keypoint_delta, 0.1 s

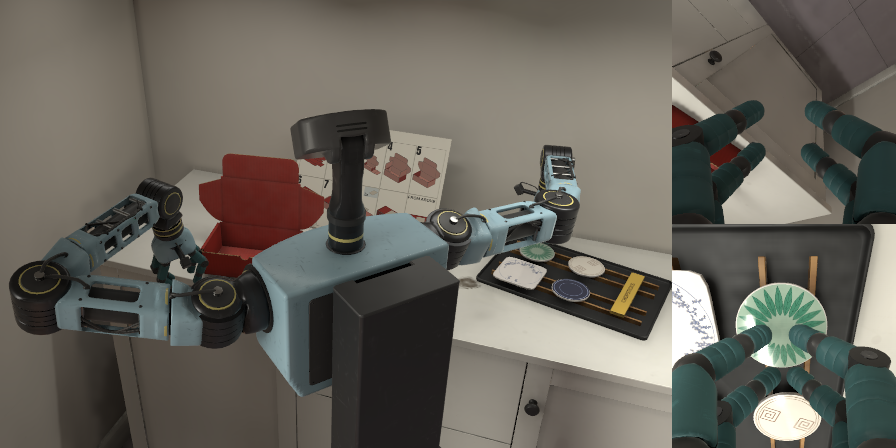R 549 986 1605, 0 100 0, 56 0 83, 11, tips 19 -16 131, 19 11 131, -19 10 131, -19 -10 131. L -310 884 1253, 8 98 21, -87 17 -47, 28, tips 19 22 131, 19 -22 131, -19 -23 131, -19 22 131. Base. Camera 1056, 1 51 86, 100 -1 0

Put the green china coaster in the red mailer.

R500500500505500507495500492t500505500i500495500m500495500r500505500 L500500500504499502496501498t500501500i500500500m500501499r500500500 B500500500
